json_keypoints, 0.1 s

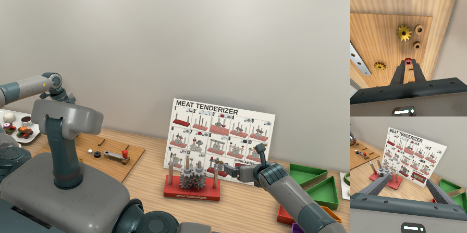R 608 -272 228, 65 53 -55, 63 -78 0, 128. L 618 512 75, 11 -32 -94, 95 31 0, 25. Base. Camera -460 -565 1169, 73 39 -57, 49 -87 2
{"right": {"points": [529.9, -334.9, 293.7, 561.6, -214.2, 228.1, 654.8, -329.3, 228.5]}, "left": {"points": [605.2, 550.9, 188.1, 639.8, 519.1, 75.3, 596.7, 504.9, 75.2]}, "base": [0.0, 0.0, 0.000]}

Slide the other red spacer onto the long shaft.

{"right": {"points": [529.7, -335.2, 293.7, 561.4, -214.5, 228.1, 654.6, -329.5, 228.4]}, "left": {"points": [603.6, 531.0, 224.9, 625.1, 494.7, 112.1, 605.8, 488.9, 112.1]}, "base": [-0.2, 0.2, 0.000]}
